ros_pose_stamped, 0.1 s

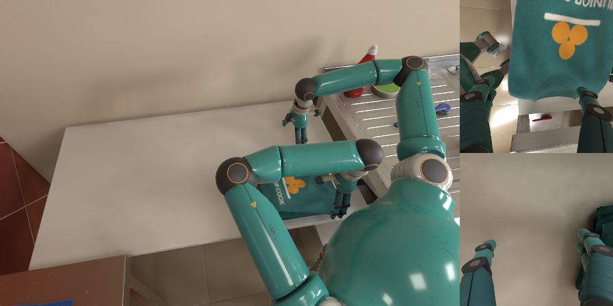R 484 -281 55, 0 0 -100, -87 50 0, 126, tips 0 -75 146, 12 74 146, -12 73 146. L 247 -123 126, 11 -8 -99, 79 -60 14, 126, tips 0 75 145, 12 -74 147, -12 -74 147. Base. Camera 191 372 842, 42 -43 -80, -72 -70 0
right_pose: {position: {x: 0.4842, y: -0.2812, z: 0.0547}, orientation: {x: -0.502, y: 0.865, z: 0.000, w: 0.002}}
right_gripper: {position: 0.1261}
right_thumb: {thumb_x: 0.0000, thumb_y: -0.0750, thumb_z: 0.1455}
right_index: {index_x: 0.0115, index_y: 0.0741, index_z: 0.1463}
right_middle: {middle_x: -0.0115, middle_y: 0.0734, middle_z: 0.1463}
left_pose: {position: {x: 0.2473, y: -0.1233, z: 0.1260}, orientation: {x: 0.894, y: 0.442, z: 0.033, w: 0.063}}
left_gripper: {position: 0.1261}
left_thumb: {thumb_x: 0.0000, thumb_y: 0.0750, thumb_z: 0.1454}
left_index: {index_x: 0.0115, index_y: -0.0742, index_z: 0.1466}
left_middle: {middle_x: -0.0115, middle_y: -0.0743, middle_z: 0.1465}
base: {forward: 0.0000, left: 0.0000, turn_left: 0.000}

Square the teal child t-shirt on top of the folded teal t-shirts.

right_pose: {position: {x: 0.4802, y: -0.2793, z: 0.0527}, orientation: {x: -0.502, y: 0.865, z: 0.000, w: 0.002}}
right_thumb: {thumb_x: 0.0000, thumb_y: -0.0753, thumb_z: 0.1456}
right_index: {index_x: 0.0115, index_y: 0.0743, index_z: 0.1469}
right_middle: {middle_x: -0.0115, middle_y: 0.0735, middle_z: 0.1462}
left_pose: {position: {x: 0.2467, y: -0.1226, z: 0.1150}, orientation: {x: 0.895, y: 0.441, z: 0.032, w: 0.064}}
left_thumb: {thumb_x: 0.0000, thumb_y: 0.0753, thumb_z: 0.1454}
left_index: {index_x: 0.0115, index_y: -0.0740, index_z: 0.1468}
left_middle: {middle_x: -0.0115, middle_y: -0.0742, middle_z: 0.1466}
base: {forward: -0.0001, left: 0.0000, turn_left: 0.000}
